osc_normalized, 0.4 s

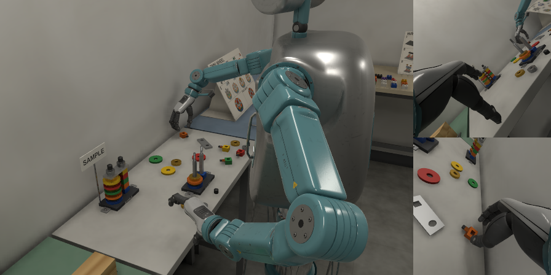R 542 -380 52, 0 0 -100, 54 84 0, 40, tips 15 19 124, 21 74 125, 4 74 125. L 274 250 82, 55 -33 -77, -66 40 -64, 96, tips 15 12 123, 21 -106 124, 4 -106 125. Base. Camera -36 970 710, 30 -85 -44, -94 -33 0

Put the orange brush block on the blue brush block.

[-0.005, -0.005, -0.026, 0.000, 0.000, 0.000, 0.17, 0.000, 0.000, 0.000, 0.000, 0.000, 0.000, 0.000, 0.000, 0.000, 0.000, 0.000, 0.000, 0.000, 0.000, 0.000, -1.00, 0.000, 0.000, 0.000, 0.000, 0.000, 0.000, 0.000, 0.000, 0.000, 0.000, 0.000, 0.000]
